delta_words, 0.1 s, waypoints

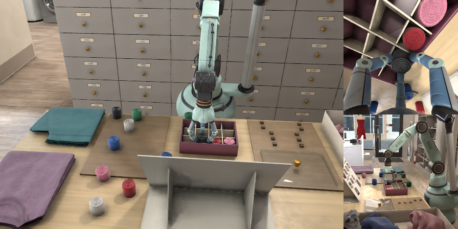R 119 752 1055, 0 100 0, -10 0 -99, 43, tips 0 -28 146, 26 15 146, -26 15 146. Base. Camera 822, 0 52 85, 100 1 0

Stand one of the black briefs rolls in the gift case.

R right 1 up 4 away 1 cw 1 open 3t500500500i500500500m500500500
